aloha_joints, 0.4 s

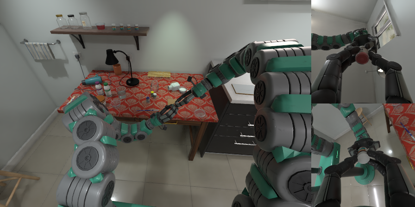R joints 16 11 -6 20 53 33 -4, 556 -54 271, -27 74 -61, 89 -6 -46, 18, tips 0 -19 145, 12 17 146, -12 16 146. L joints -6 22 26 31 -114 -35 -78, 549 -31 250, 27 -74 62, 96 12 -27, 16, tips 0 18 145, 12 -14 146, -12 -17 146. Camera 33 9 738, 74 8 -67, 11 -99 0
[-0.108, 0.377, 0.455, 0.534, -1.989, -0.605, -1.360, 0.13, 0.000, 0.018, 0.145, 0.012, -0.014, 0.146, -0.012, -0.017, 0.146, 0.281, 0.193, -0.109, 0.348, 0.924, 0.577, -0.065, 0.15, 0.000, -0.019, 0.145, 0.012, 0.017, 0.146, -0.012, 0.016, 0.146]

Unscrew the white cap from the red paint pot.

[-0.106, 0.377, 0.455, 0.535, -1.990, -0.605, -1.360, 0.01, 0.000, -0.009, 0.132, 0.012, 0.000, 0.140, -0.012, 0.004, 0.138, 0.282, 0.192, -0.109, 0.349, 0.923, 0.576, -0.067, 0.17, 0.000, -0.021, 0.145, 0.012, 0.018, 0.146, -0.012, 0.017, 0.146]
